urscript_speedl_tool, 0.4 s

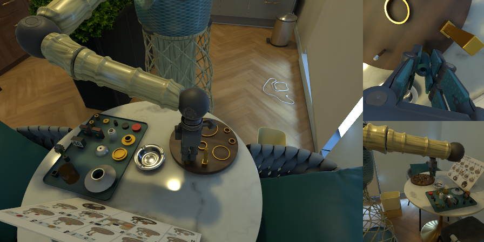R 9 608 425, -6 100 0, 7 0 -100, 17. Camera 1431, -2 72 69, 100 3 0

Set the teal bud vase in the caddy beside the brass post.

speedl(in_tool([0.003, 0.000, 0.018, 0.00, 0.00, 0.00]), a=5)
rq_move(231)
